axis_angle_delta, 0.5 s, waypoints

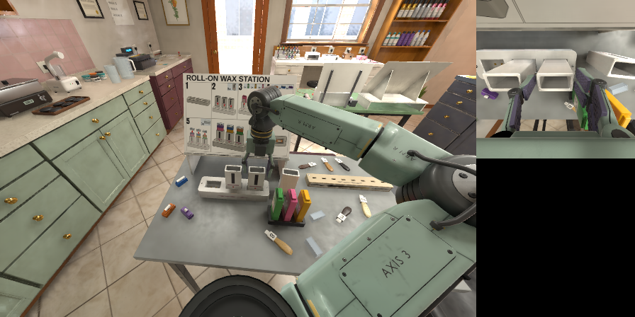R 650 -70 137, 0 0 -100, -10 -100 0, 71. Base. Camera 241 0 537, 76 0 -65, 0 -100 0

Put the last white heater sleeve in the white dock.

position: 0.0 -3.5 3.9; rotation: 0.19 0.72 0.67 0.3; gripper: 7.8
base: 0.0 0.0 0.0
